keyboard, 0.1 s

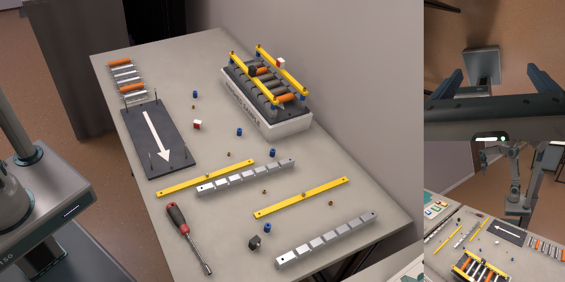R -409 559 137, 0 100 0, -66 0 -76, 110. Base. Camera 843, 0 72 69, 100 -1 0

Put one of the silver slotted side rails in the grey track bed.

B 4 0 2.1
